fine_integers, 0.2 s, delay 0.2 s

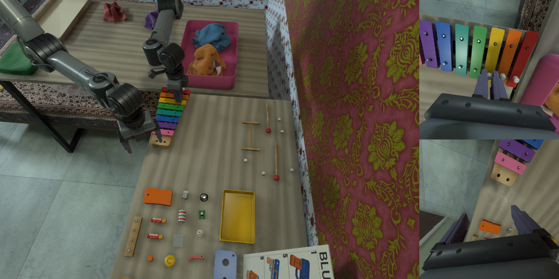R 533 32 945, 0 0 -100, 0 100 0, 94. L 319 225 871, 0 0 -100, -84 54 0, 12. Base. Camera 1015 58 1618, -50 22 -84, 41 91 0
53325,3180,94521,-1,-31415,0,9400,31882,22483,87101,-15105,27524,38,1189,0,0,0

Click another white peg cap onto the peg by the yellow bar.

53321,3170,94514,-1,-31416,0,9400,31847,22430,86766,-15106,27520,47,0,5,-5,0
